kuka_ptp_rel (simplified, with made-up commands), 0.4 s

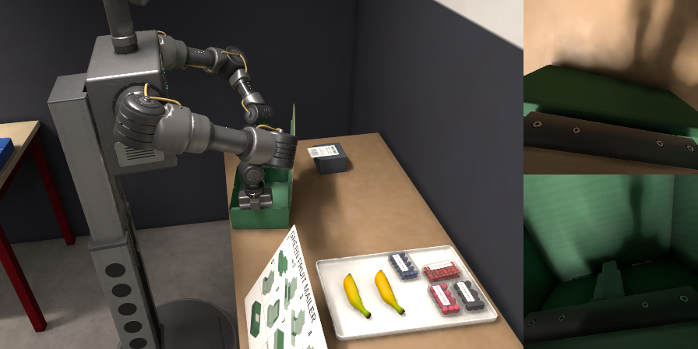R joints 65 -6 -118 84 -66 -26 106, 371 3 805, 7 -4 -100, 97 -24 8, 0. L joints 67 32 -117 97 -51 -28 48, 432 245 804, 9 1 -100, 97 -23 8, 0. Torso joints 880. Base. Camera 167 -1257 1835, 15 82 -55, 98 -21 -5

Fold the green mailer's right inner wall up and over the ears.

R: PTP_REL {A1 0.36, A2 0.68, A3 0.27, A4 1.31, A5 -0.43, A6 -0.22, A7 0.53}
L: PTP_REL {A1 0.43, A2 0.46, A3 0.14, A4 0.47, A5 -0.43, A6 0.19, A7 0.05}
